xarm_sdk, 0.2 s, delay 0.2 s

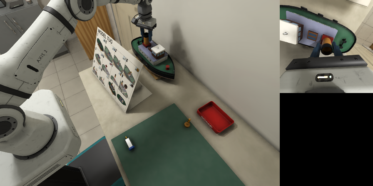R 756 223 167, 0 0 -100, -31 95 0, 40. Base. Camera 307 -386 675, 28 50 -82, 79 -60 -10
arm.set_servo_cartesian([756.0, 222.9, 167.1, 179.8, -0.2, -161.9])
arm.set_gripper_position(311)
base.move(0.0, 0.0, 0.0)

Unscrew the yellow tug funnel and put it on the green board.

arm.set_servo_cartesian([755.6, 223.5, 167.0, 179.9, -0.1, -211.9])
base.move(0.1, 0.0, 0.0)
